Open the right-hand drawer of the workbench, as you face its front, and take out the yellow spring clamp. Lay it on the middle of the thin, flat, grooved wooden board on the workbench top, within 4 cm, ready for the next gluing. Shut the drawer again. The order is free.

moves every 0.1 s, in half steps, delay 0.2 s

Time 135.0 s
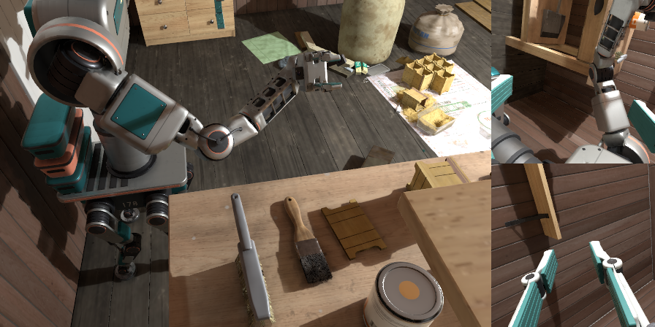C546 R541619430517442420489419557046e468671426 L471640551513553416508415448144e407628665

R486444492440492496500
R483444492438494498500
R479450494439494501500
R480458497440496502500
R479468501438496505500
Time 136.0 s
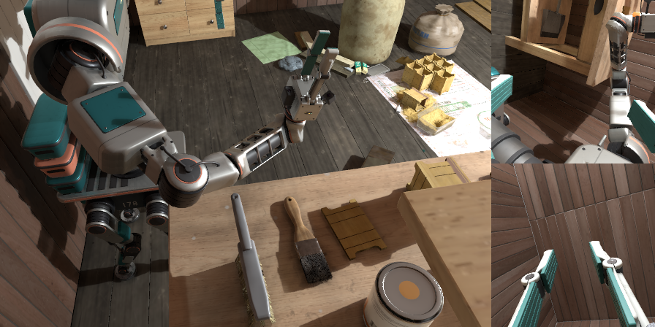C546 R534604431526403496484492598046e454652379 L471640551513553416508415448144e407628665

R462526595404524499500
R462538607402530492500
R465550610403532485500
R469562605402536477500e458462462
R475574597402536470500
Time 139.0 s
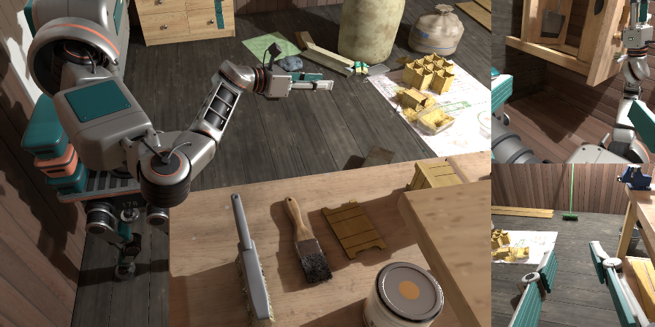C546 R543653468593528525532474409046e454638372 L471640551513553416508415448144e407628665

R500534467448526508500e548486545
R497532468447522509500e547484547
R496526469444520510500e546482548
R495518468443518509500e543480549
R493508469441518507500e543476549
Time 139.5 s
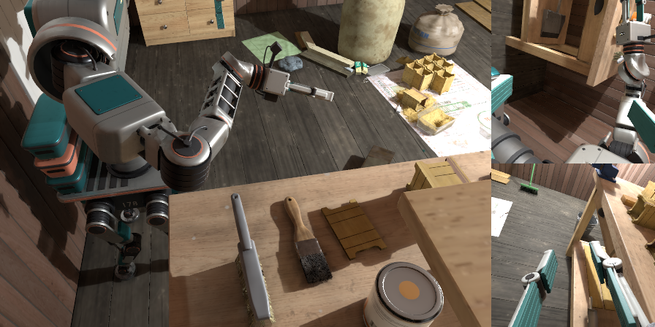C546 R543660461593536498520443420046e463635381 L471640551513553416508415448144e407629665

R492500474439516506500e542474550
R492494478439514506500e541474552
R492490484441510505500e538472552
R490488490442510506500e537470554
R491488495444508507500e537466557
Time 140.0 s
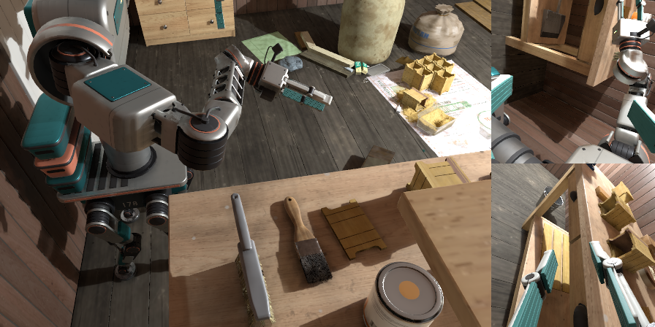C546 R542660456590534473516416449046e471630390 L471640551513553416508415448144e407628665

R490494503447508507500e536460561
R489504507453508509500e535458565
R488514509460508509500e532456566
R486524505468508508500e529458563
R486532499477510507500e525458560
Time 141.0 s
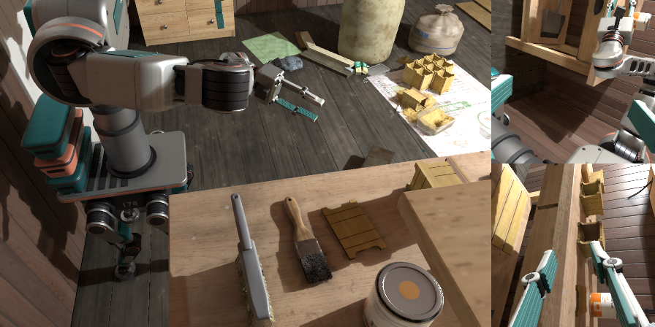C546 R536667455582523448522403492046e483614414 L471640551513553416508415448144e407628665

R487514462494520495500
R488508460495520494500e505464542
R489504459495520494500e502470537
R489498459495520494500
R491492460495520491500e501472534
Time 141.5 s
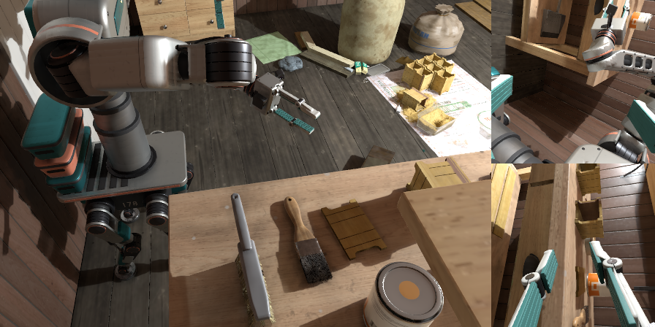C546 R534671447575518436518402494046e484606423 L471640551513553416508415448144e407629665

R491490463495518491500
R493488464493518489500e499478530
R493484467493516489500
R492482468494514488500
R494484472496512489500e498482522
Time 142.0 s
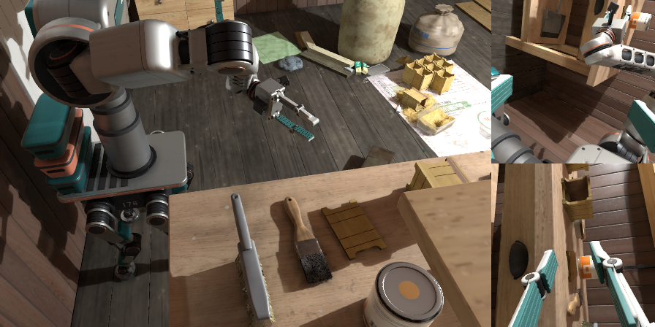C546 R532668439567509427510401497046e484601430 L471640551513553416508415448144e407628665

R497486475497512490500
R497486478496510492500
R495484481496508492500e499488512
R495486484498506493500
R497490488498506496500
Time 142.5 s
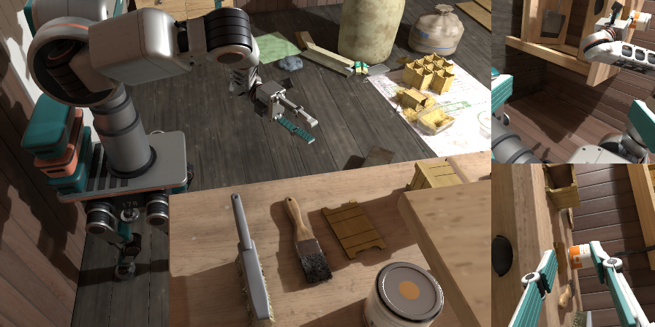C546 R531665434562503422503400499046e484597434 L471640551513553416508415448144e407628665

R499494492498504496500
R499496494
R500498497
hold
hold
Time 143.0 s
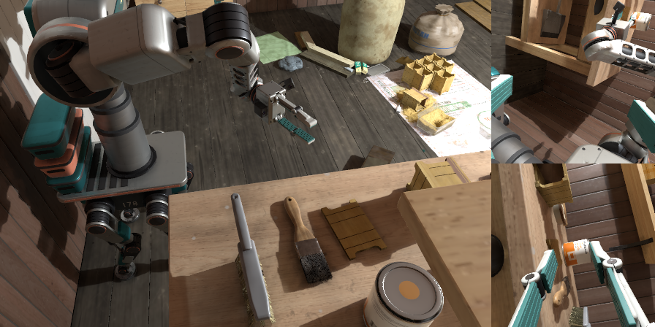C546 R530664432560500420500400500046e483596435 L471640551513553416508415448144e407628665

hold
R501512498500502500500
R502526494
R505542491
R505550491e509548492
R506558489500498500500
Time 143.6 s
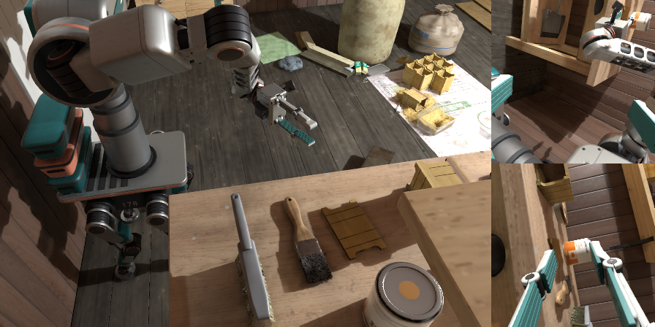C546 R531667431559500419500400500046e484599435 L471640551513553416508415448144e407628665

R506564489
R505570486
R505572486498498499500
R505574486496498499500
R507576485493498499500e499580494
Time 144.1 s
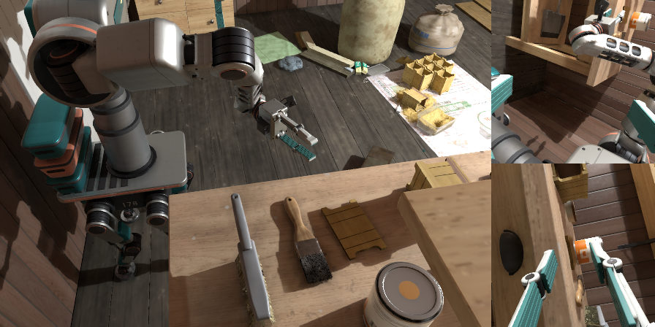C546 R532680429560499420500400500046e486612434 L471640551513553416508415448144e407628665

R507578485493498499500
R508578483490498500500
R508578486488496499500
R507574488486496499500
R504570488486496499500
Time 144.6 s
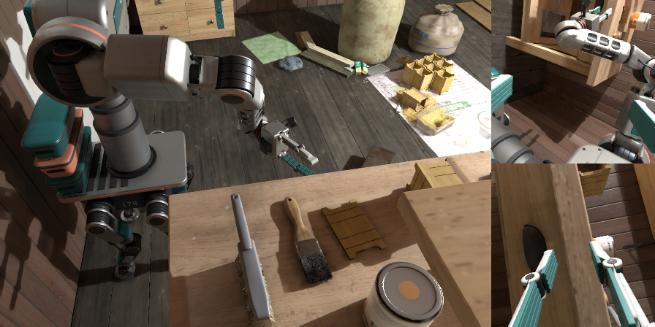C546 R534696426560494420499400507046e485629434 L471640551513553416508415448144e407628665

R504566488486498499500
R504562488486498499500
R505558491487498500500
R503552492488496499500
R503544492490496500500e476566489
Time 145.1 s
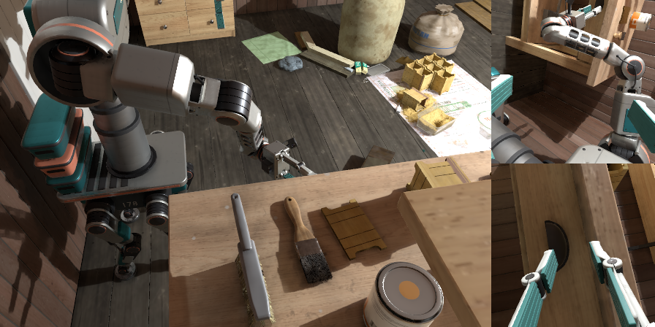C546 R535710423561484422497402518046e481646436 L471640551513553416508415448144e407628665

R502530494493498499500
hold
hold
hold
hold
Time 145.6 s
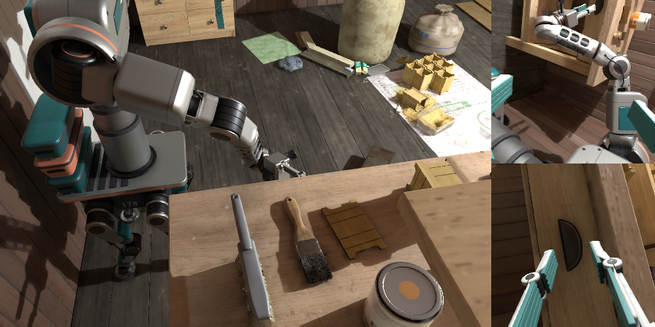C546 R535715423561480424496403522046e478655435 L471640551513553416508415448144e407628665

R506500492
R514498483497500500500
R523496470e491512463
R531494461496498499500e490514454
R534492453496498499500e488512453
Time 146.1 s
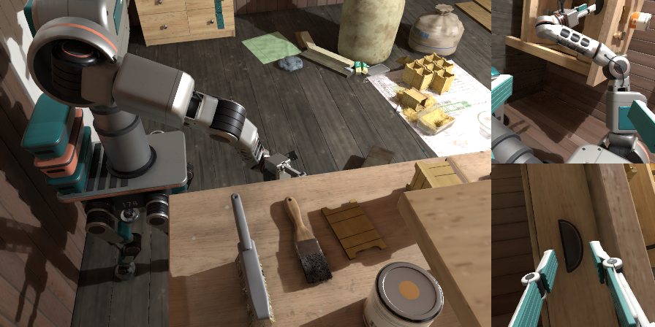C546 R537715420561480424497403523046e477656432 L471640551513553416508415448144e407628665

R535492451494498501500e491508460
R530492458494498501500
R525494468
R514496478497498500500e497502485
hold
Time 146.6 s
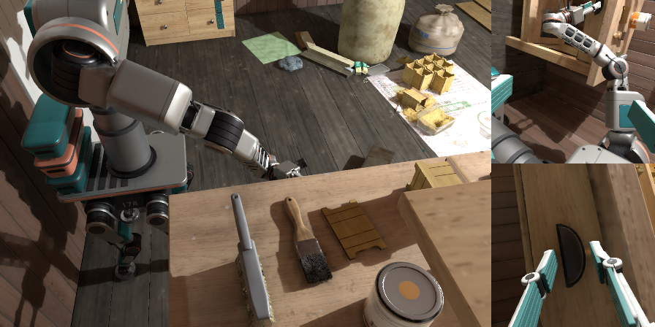C546 R544714411562477425496404527046e475658425 L471640551513553416508415448144e407628665

hold
hold
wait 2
R502500497
R506498492e498502493
R510496490
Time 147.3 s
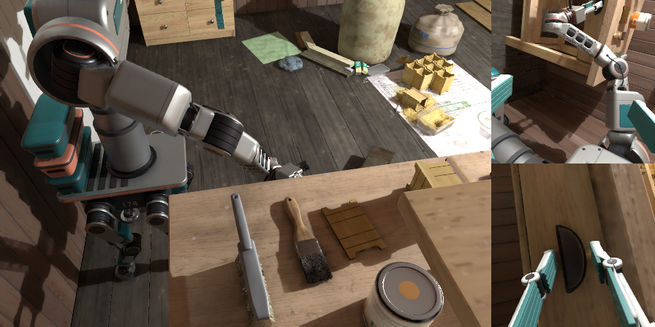C546 R545713410562476425496404527046e475658424 L471640551513553416508415448144e407628665

R509496489e495506486
R509496489
R509498489
Re496504492
hold
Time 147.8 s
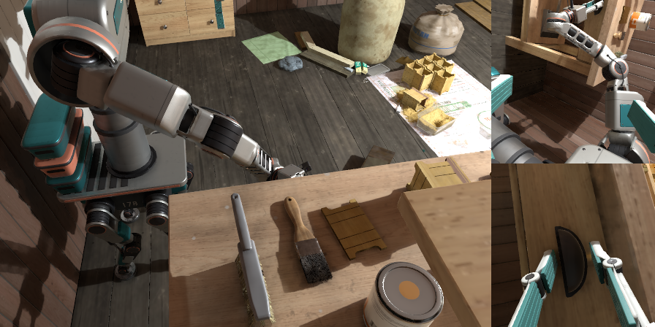C546 R546713408562477425496404527046e474658422 L471640551513553416508415448144e407628665

R501500498
hold
hold
hold
R500500500500500500460
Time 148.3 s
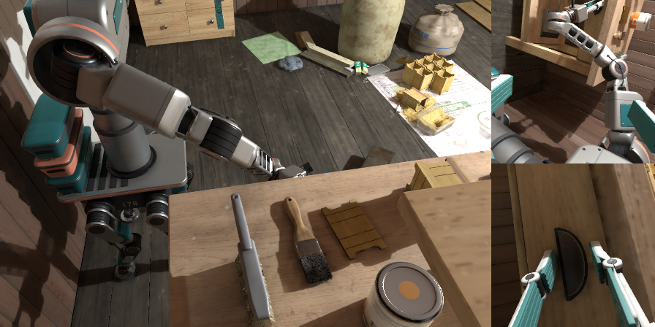C546 R547713407562477425496404527046e474659421 L471640551513553416508415448144e407628665

R500500500500500500460
R500500500500500500460
R500500500500500500463
hold
hold
hold
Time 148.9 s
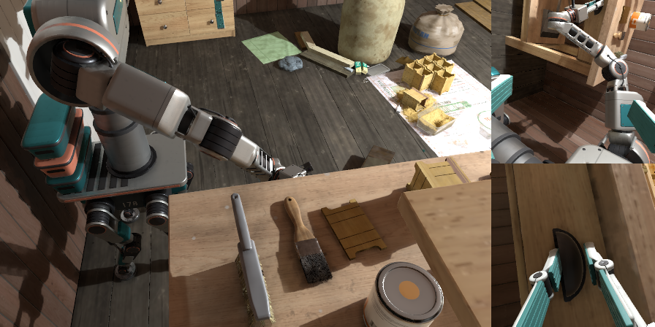C546 R547712407562476426496404528031e474659421 L471640551513553416508415448144e407628665

hold
R499504502
R498504506
R497504510e497510498
R495504516
R494504521
R494504524e494514501
R495504526
R494504531
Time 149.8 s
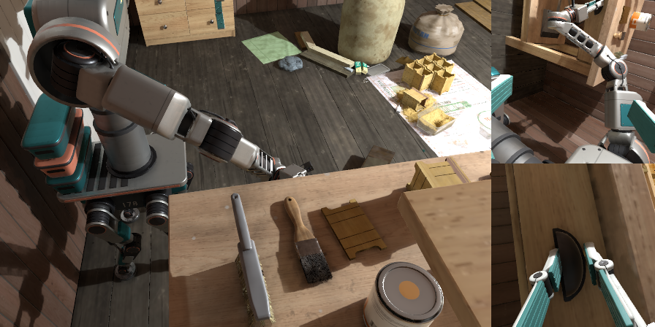C546 R547712408561476425496404528031e473660420 L471640551513553416508415448144e407628665

R493504535e492516504
R493504535
R493504532
hold
hold
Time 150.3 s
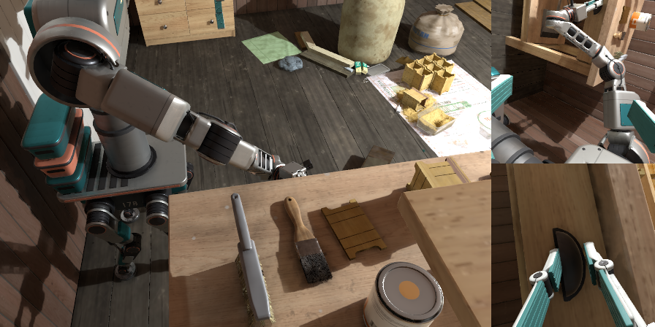C546 R547712411561476425496404528031e472662421 L471640551513553416508415448144e407628665

hold
hold
R495504516
R495504526
R492502542
R491502554
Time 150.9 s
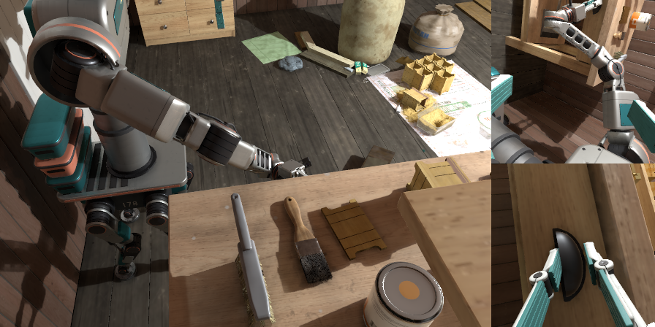C546 R546712413562476425496404528031e472663421 L471640551513553416508415448144e407628665

R489504563
R489504570
R489504573
R488504574
R488504574
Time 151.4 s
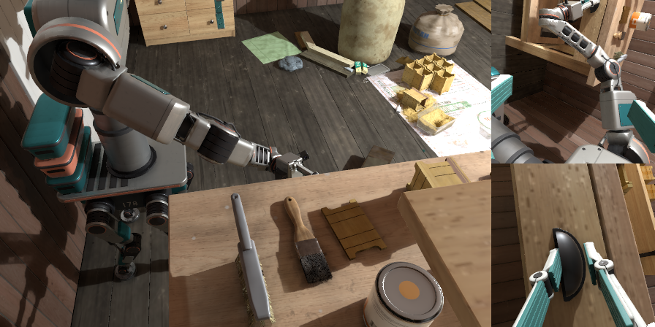C546 R545712423561476425496404528031e471667427 L471640551513553416508415448144e407628665

R488504574
R488504574
R488504574
R488504571
R489504570
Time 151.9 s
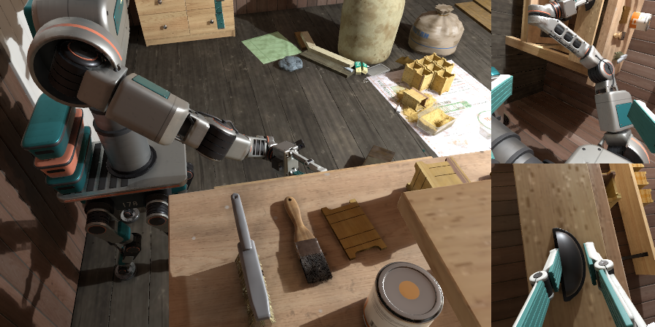C546 R543712437561475425496404528031e468671436 L471640551513553416508415448144e407628665

R491504561
R491504554503498500500
R492504542
R493504532
R496504522
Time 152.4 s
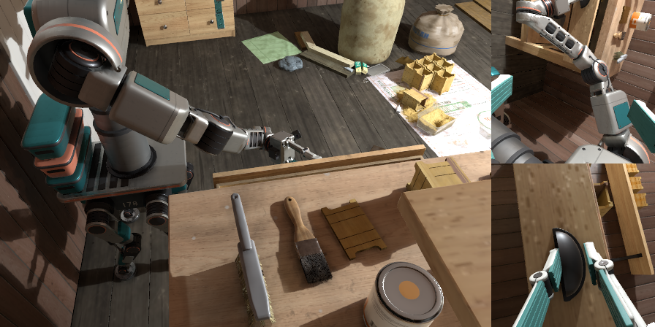C546 R541712448561475425496404528031e466674444 L471640551513553416508415448144e407628665

hold
hold
hold
hold
R498504509
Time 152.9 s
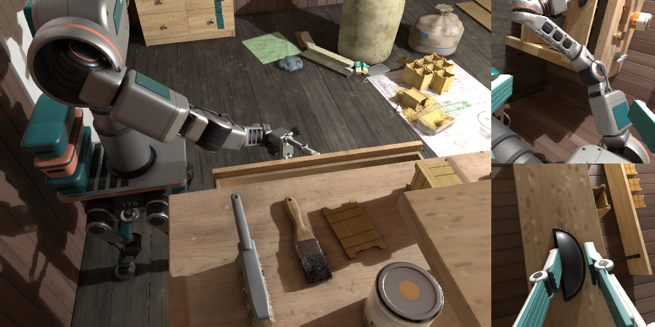C546 R541712451561475425496404528031e466674445 L471640551513553416508415448144e407628665

R497504513
R495504519e494508505
R496504522504498501500
R494504524
R496504522
R496504522507498501500
R496504522
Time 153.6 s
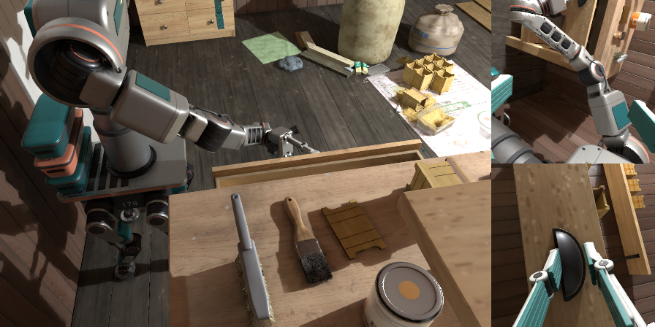C546 R540712453561475425496404528031e465675447 L471640551513553416508415448144e407629665

R494504524
R494504524e491506508
R494504524
R496504522507498501500
R496504522
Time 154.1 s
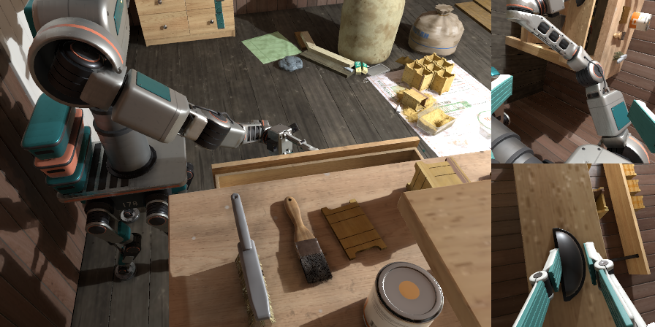C546 R540712456561476425496404528031e464676450 L471640551513553416508415448144e407628665

R494504524
R494504524508498499500e492508507
R494504524
R496504522510498500500
R496504522
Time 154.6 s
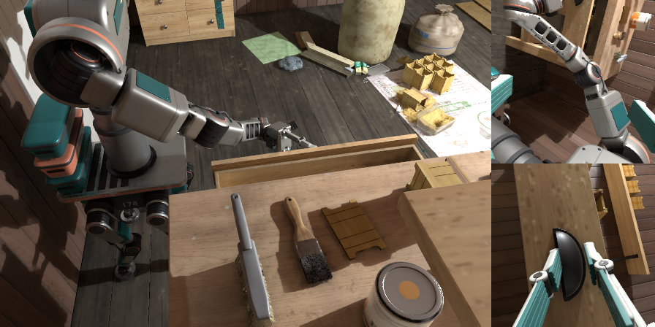C546 R539712459561476424497404527031e463677452 L471640551513553416508415448144e407629665

R494504524
R494504524
R494504524e490506510
R494504524
R494504524508496499500
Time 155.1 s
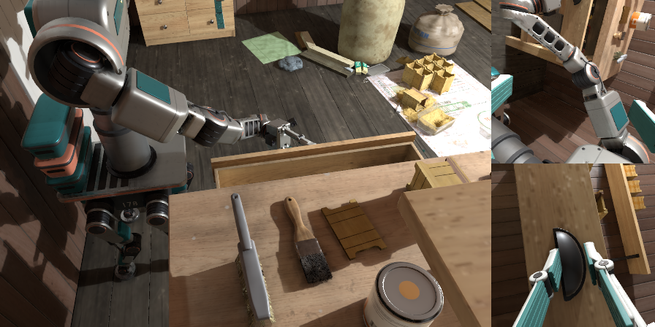C546 R539712462561478424497404526031e462677455 L471640551513553416508415448144e407628665

R494504524
R494504524
R494504524
R494504524507498501500
R494504524509496502500
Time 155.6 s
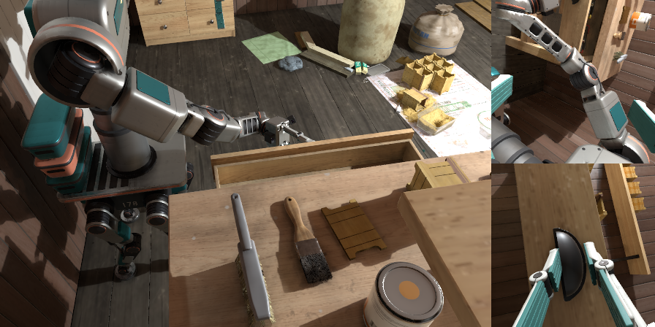C546 R538712465562478424497403525031e461678457 L471640551513553416508415448144e407628665

R494504524
R494504524
R494504524
R494504524508498499500
R494502524
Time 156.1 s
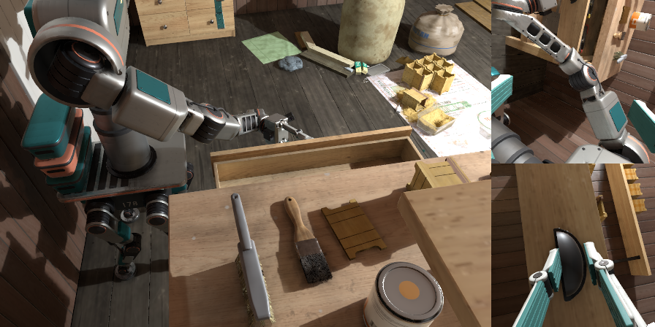C546 R538712469562479425497403524031e460678459 L471640551513553416508415448144e407628665

R494502524508496499500
R494502524508496499500
R494502524
R494502524507496501500
R494504524
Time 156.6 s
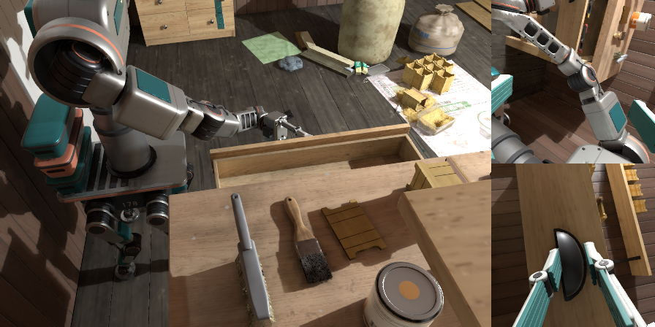C546 R537712472563481425497403523031e460677462 L471640551513553416508415448144e407628665

R494504524507496501500
R494504524
R494502524
R494502524508496499500
R494502524
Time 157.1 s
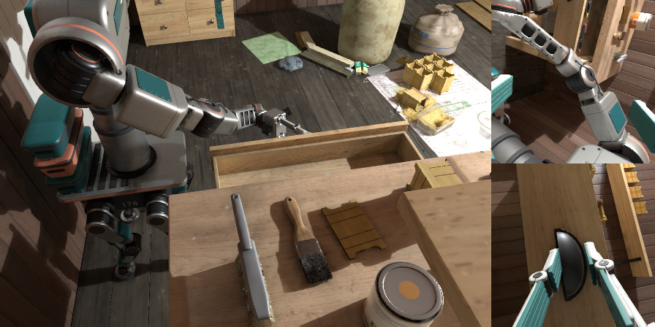C546 R537712475563481425498403522032e459677464 L471640551513553416508415448144e407628665

R494502524
R494502524508496499500
R494502524
R494502524
R494502524507498501500
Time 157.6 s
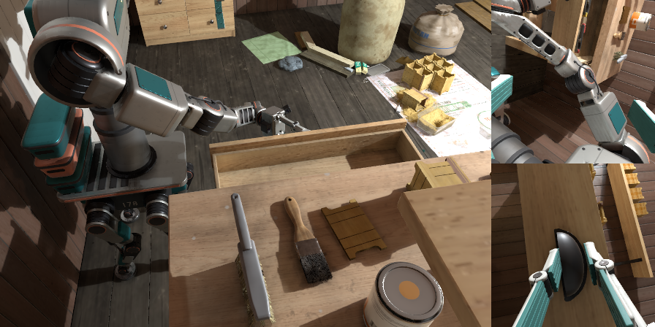C546 R536712478564483425498402521032e458677466 L471640551513553416508415448144e407628665

R494502524
R493502525507496501500
R493502525508496499500
R494502524
R494502524
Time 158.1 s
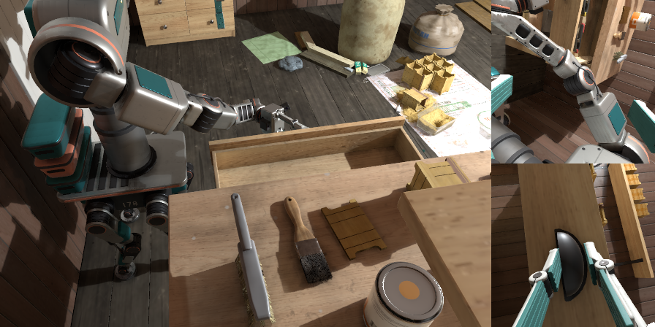C546 R536712481565484426498402520032e458676469 L471640551513553416508415448144e407628665

R494502524
R494502524508496499500
R494502524
R497502520
hold
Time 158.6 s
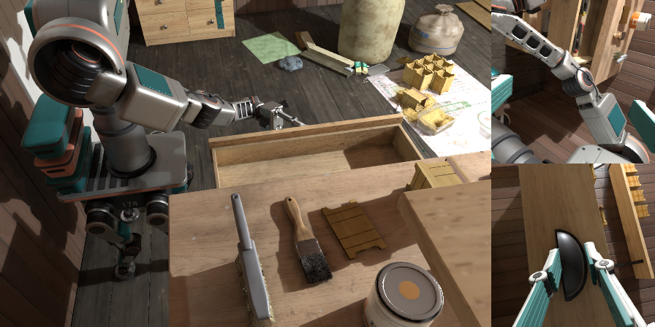C546 R535712484565485426498402519032e457676472 L471640551513553416508415448144e407628665

R497504513
hold
hold
hold
R500500500500500500500
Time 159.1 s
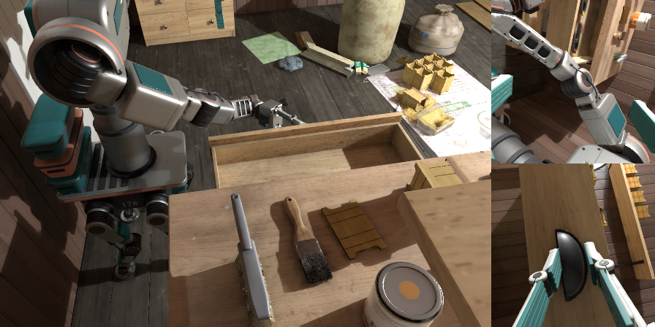C546 R535712486566485426498402518032e456675474 L471640551513553416508415448144e407628665

hold
hold
hold
R500500500500500500540
hold
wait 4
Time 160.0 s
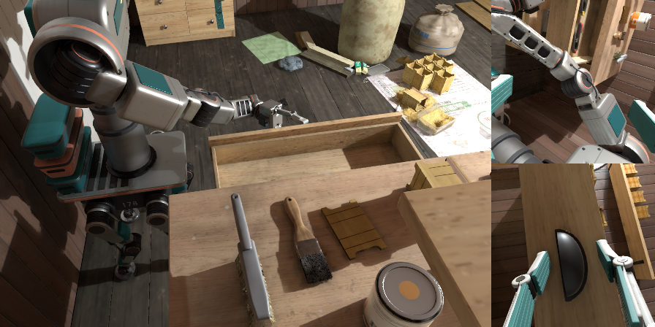C546 R535712486566485426498402518072e456675474 L471640551513553416508415448144e407628665

hold
R500500500503498500500
R500500500506498499500e513496487
R500500500506498499500
R498500503
R493502509
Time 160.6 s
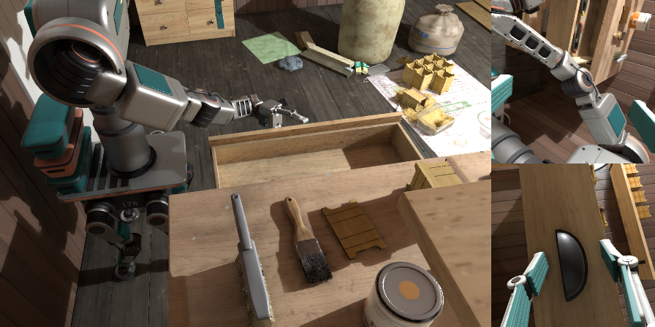C546 R535712486566486426498401517072e457675472 L471640551513553416508415448144e407629665

R488502516
R482502524502498501500
R476502527
R471502531500496500500
R471500531500496500500
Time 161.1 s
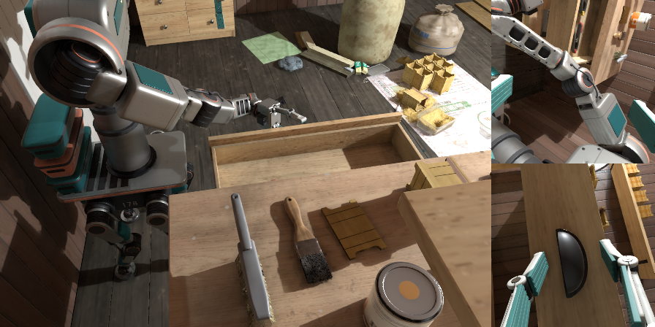C546 R533712488567487427498401515072e456676473 L471640551513553416508415448144e407629665

R475500529
R480500522
R487500513
hold
hold
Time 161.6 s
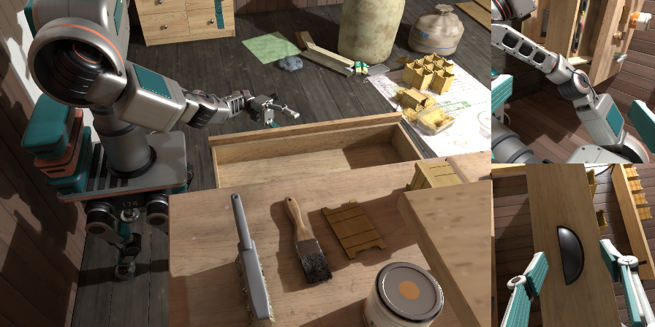C546 R528712494568488428498401515072e453678475 L471640551513553416508415448144e407629665

hold
R500496500e503492500 L500496500
R502484501e503478502 L498484499501500498500e501498496
R507454501500500497500e505456504 L498468499e499490492
R510422500501500493500e504436501 L497454500e499480489
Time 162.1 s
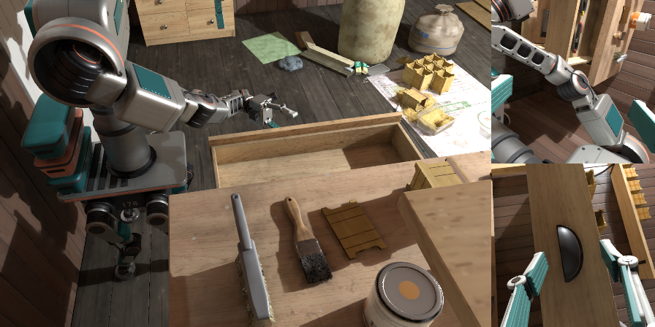C546 R527711495568487428498401515072e453677475 L471640551513553416508415448144e407628665

R512392501500500490500e506428492 L499440502e497468488
R512384501501500488500e503430487 L500436500e499460489
R510394500502500491500e500432490 L501440498e499458489
R507406501501500493500e500430497 L501446498e497458490
R507410501499500494500e500430497 L502446501e496456492
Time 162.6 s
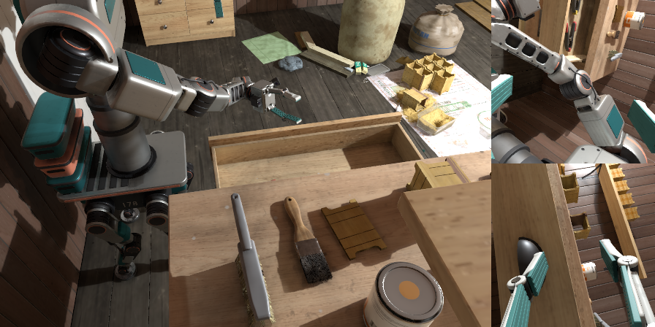C546 R530692495568484428492401514072e454663474 L471628551513553416507415447144e407622663

R504418501501500496500e500430500 L500448500e498456493
R503426500e500430503 L500450500e498454493
R503430500500500497500e500432503 L500448500e499454494
R502434501500500497500e500436503 L502448501499500502500e499454494
R500440500e500440503 L502448501e501456496
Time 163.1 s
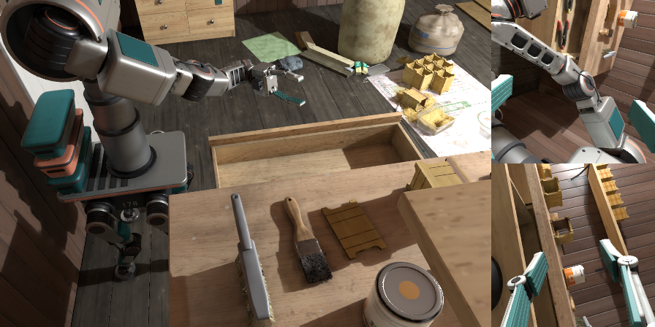C546 R531675495567482428489402514072e454649474 L471617551513553416507415447144e407613661

R500448500e499440504 L503452500e501458496
R500458500e497442510 L501458498e501462496
R500470500e496452512 L500468500e500472497
L500482500
hold
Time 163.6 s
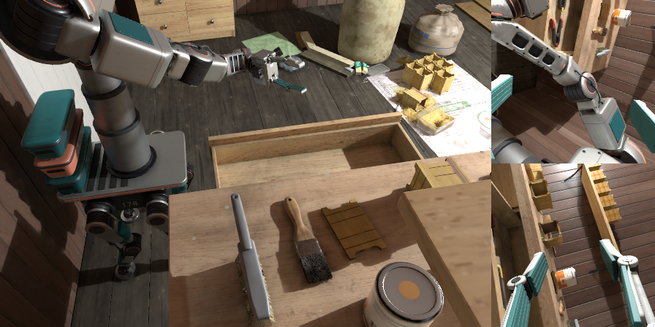C546 R531664495567481428488402514072e454637475 L471607551513553416508415448144e407604660

hold
hold
R503502490505502504500
R506504476511502506500e508516461
R510506457517504511500
R513506441523506513500
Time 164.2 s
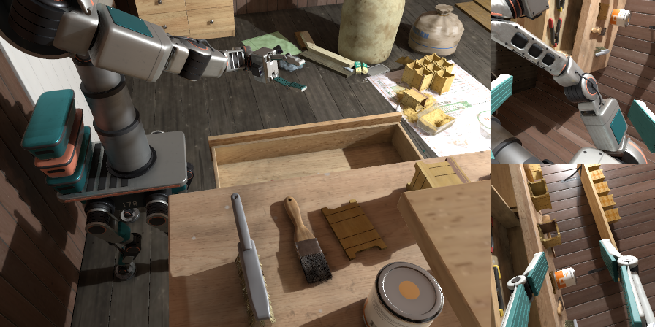C546 R531664494567483428489401513072e454636474 L471607551513553416508415448144e407604660

R515506428529508515500e515526413
R517508422532508517500
R517510419535510517500e503526414
R517512419535510517500e497526422
R515514425535510517500
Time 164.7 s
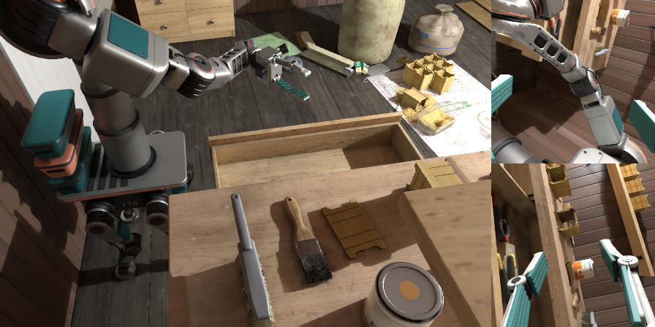C546 R534666482564504424500400494072e457641456 L471606551513553416508415448144e407604660

R512514429534510519500e492520438
R510514435534510519500
R508516438534510519500
R507516442534510519500
R506518444535510520500
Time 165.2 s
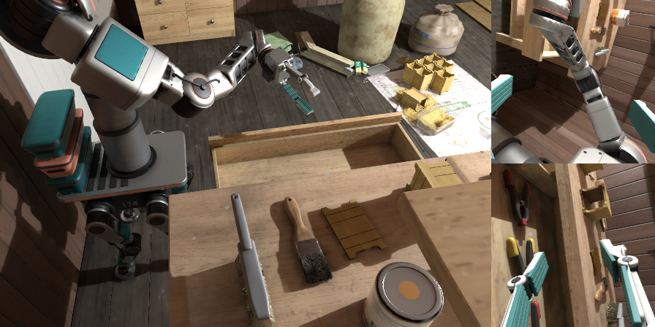C546 R537669467556532424512406469072e456645443 L471606551513553416508415448144e407604660

R508518448535508520500
R508518451536508518500
R507518452536510518500
R506520454535510520500e503492457
R504522455535510520500
